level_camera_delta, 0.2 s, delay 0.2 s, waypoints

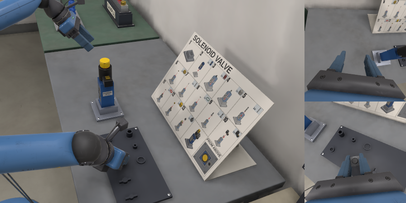R -48 668 554, 31 78 55, 87 1 -50, 26. L -203 533 986, 64 76 8, 12 0 -99, 58. Base. Camera 709, 4 63 77, 100 -7 0

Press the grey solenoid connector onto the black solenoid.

R494450533500476500474 L499500500500501500500 B500500500
